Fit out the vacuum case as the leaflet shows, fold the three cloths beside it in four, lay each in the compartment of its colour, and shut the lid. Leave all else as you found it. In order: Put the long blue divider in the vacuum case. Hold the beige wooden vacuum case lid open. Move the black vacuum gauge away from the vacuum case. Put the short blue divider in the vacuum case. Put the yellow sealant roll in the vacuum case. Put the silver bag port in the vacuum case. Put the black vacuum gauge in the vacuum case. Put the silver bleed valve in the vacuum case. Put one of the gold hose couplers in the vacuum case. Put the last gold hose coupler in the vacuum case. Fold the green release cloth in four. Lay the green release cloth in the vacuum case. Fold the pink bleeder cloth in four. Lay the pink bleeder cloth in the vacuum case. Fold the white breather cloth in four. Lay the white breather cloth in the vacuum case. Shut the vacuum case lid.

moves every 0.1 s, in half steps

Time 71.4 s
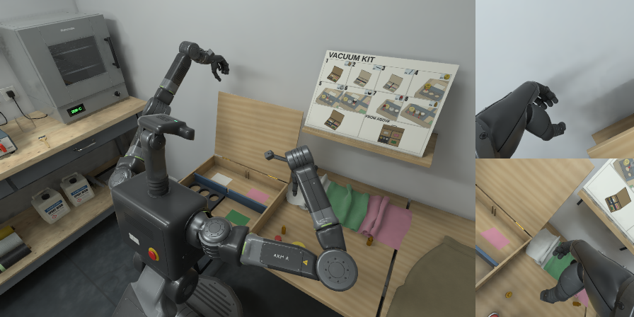C537 R545667429500600500545500590078t515500624i524593625m506593625r490540566l479539560e551657340 L472613573529595511442527423044t515482624i521424625m504424625r487423622l473422609e404623504

L434520488472514484500
L434520490472514484500
R498498500 L434522492472514484500
L440522492472512482500
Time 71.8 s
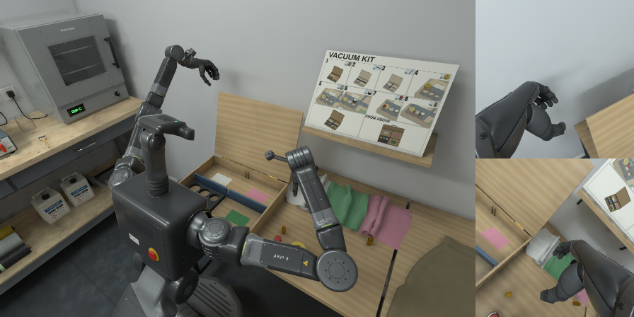C537 R546667429500600500545500589078t515500624i524593625m506593625r490540566l479539560e551657340 L459618570540591489437519425044t515482624i521424625m504424625r487423622l473422609e392630509

L462524492472506482500
L482524492472500482500
L494524492472498482500
L494524492472496482500
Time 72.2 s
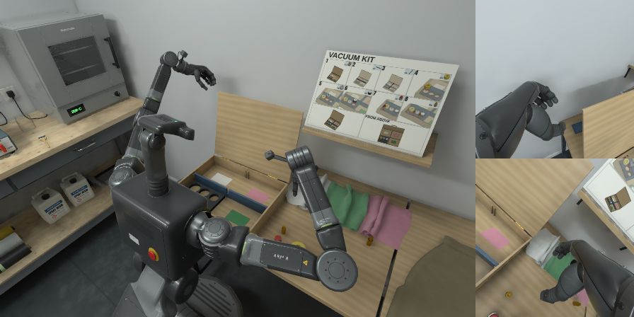C537 R546667429500600500545500589078t515500624i524593625m506593625r490540566l479539560e551657340 L456623568551581471439511422044t515482624i521424625m504424625r487423622l473422609e386638513

L494526492472496482500
L492526492472498482500e474540508
L492526492472498482500
L494526492472496482500
